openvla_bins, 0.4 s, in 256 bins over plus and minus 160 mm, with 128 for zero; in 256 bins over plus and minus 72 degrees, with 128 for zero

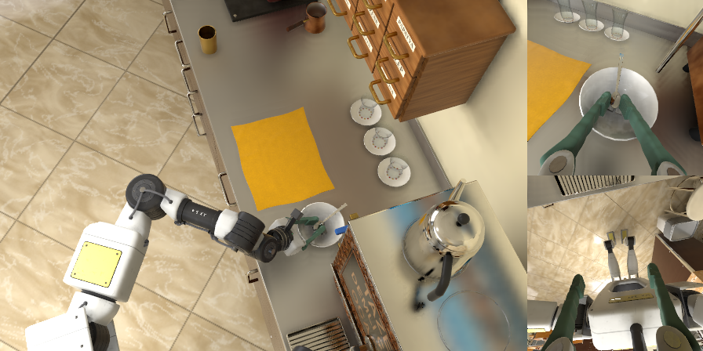R -19 485 1217, -34 48 81, 31 87 -39, 124. L 156 150 1632, 67 -15 73, 55 76 -35, 18. Camera 1591, 0 -41 -91

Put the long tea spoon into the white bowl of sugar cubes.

128 128 128 128 128 128 255 127 128 129 128 128 128 69
